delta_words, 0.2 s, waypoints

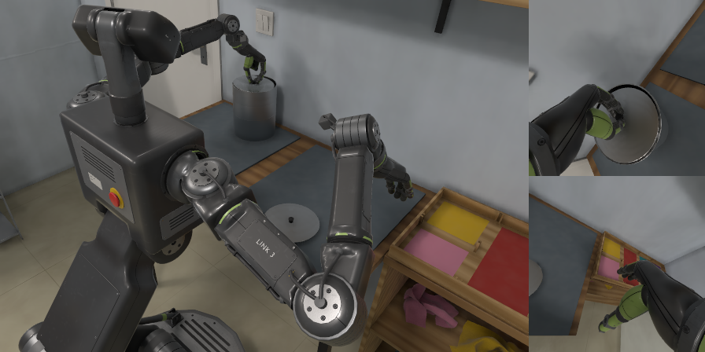R 248 542 669, 0 100 0, 86 0 52, 96, tips 15 -12 123, 21 106 124, 4 106 125, -13 107 122, -28 104 102. L -26 588 1409, -6 100 -6, -90 -8 -43, 8, tips 15 -36 123, 23 -59 125, 6 -59 124, -10 -43 56, -22 -42 51. Base. Camera 1611, 1 59 81, 100 -2 0

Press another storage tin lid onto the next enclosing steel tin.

R near 1 L right 2 down 2 tipaway 0 close 8t500489496i499505498m499508497r500500500l500500500 B500500500
